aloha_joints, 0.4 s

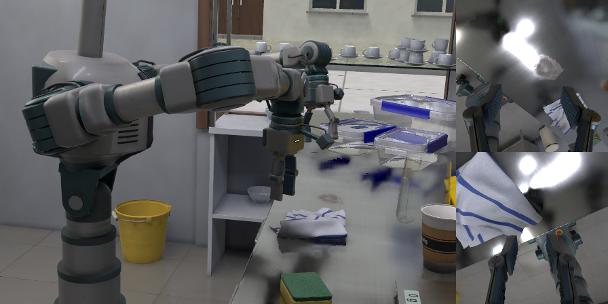R joints 115 18 -103 104 -73 80 -74, 435 -5 101, -1 -1 -100, -41 -91 1, 38. L joints 104 73 -86 102 -76 87 -96, 487 373 136, 13 -25 -96, 79 -56 25, 76. Torso joints 286. Base. Camera 565 -1333 501, -18 96 -24, 98 19 3
[1.808, 1.269, -1.494, 1.773, -1.333, 1.526, -1.678, 0.79, 2.005, 0.319, -1.791, 1.808, -1.278, 1.400, -1.295, 0.40, 0.286, 0.000, 0.000, 0.000]

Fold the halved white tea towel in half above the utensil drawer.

[1.858, 1.252, -1.495, 1.730, -1.397, 1.665, -1.424, 0.83, 1.963, 0.268, -1.783, 1.796, -1.318, 1.387, -1.438, 0.37, 0.286, 0.000, 0.000, 0.000]
